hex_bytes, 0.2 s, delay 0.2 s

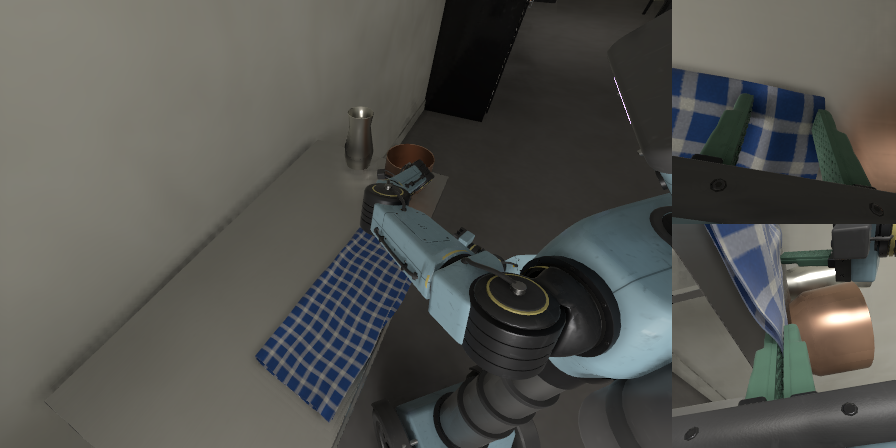R 318 743 668, -66 0 75, 0 -100 0, 3. L 153 726 755, -39 88 27, 56 -1 83, 50. Camera 743, -1 73 68, 100 1 0

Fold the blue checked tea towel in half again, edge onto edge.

800800800800800800FFF7F77E17FB804813804A7C
